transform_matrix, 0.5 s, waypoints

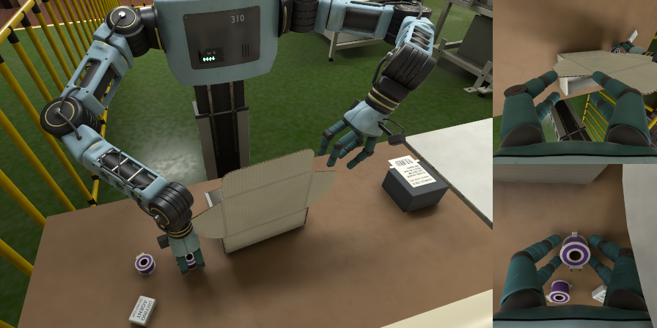R 503 -203 23, 0 0 -100, 99 14 0, 39, tips 19 -27 131, 19 28 131, -19 28 131, -19 -29 131. L 479 171 246, 3 -47 -88, 11 -88 47, 48, tips 18 32 131, 19 -32 131, -19 -32 131, -19 32 131. Base. Camera 882 -137 696, -69 16 -70, 26 96 -3
right matrix: -0.144 0.990 0.001 0.503 0.990 0.144 0.000 -0.203 0.000 0.001 -1.000 0.023; gripper: 0.039; thumb: 0.019 -0.027 0.131; index: 0.019 0.028 0.131; middle: -0.019 0.028 0.131; ring: -0.019 -0.029 0.131
left matrix: 0.994 0.108 0.026 0.479 0.108 -0.876 -0.470 0.171 -0.028 0.470 -0.882 0.246; gripper: 0.048; thumb: 0.018 0.032 0.131; index: 0.019 -0.032 0.131; middle: -0.019 -0.032 0.131; ring: -0.019 0.032 0.131
base: 0.000 0.000 0.000

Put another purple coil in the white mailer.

right matrix: -0.144 0.990 0.001 0.503 0.990 0.144 0.001 -0.203 0.001 0.001 -1.000 0.023; gripper: 0.000; thumb: 0.019 -0.005 0.125; index: 0.019 -0.002 0.122; middle: -0.019 -0.002 0.121; ring: -0.019 0.002 0.121
left index: 0.019 -0.032 0.130
